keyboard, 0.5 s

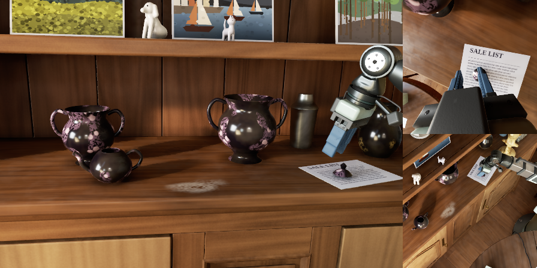R 320 226 791, -24 94 24, 72 1 69, 36. Camera 297, 1 24 97, 100 -3 0

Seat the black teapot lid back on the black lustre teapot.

> d28 f3 w2 k1 l1
